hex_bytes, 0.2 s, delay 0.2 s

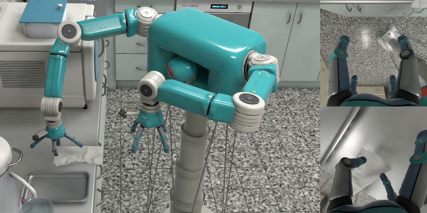R -363 1211 1365, 1 100 0, -6 0 100, 48, tips 0 -31 123, 98 0 106, 0 31 123, -98 0 107. L 10 938 1119, 0 100 0, -75 0 66, 126, tips 0 73 123, 73 0 123, 0 -73 123, -73 0 123. Camera 1263, 3 58 81, 100 -5 0

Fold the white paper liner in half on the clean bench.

83583488C8098198B9A28800800800800800800800800800800800800800800800800800800000800800800800800800800800800800800800
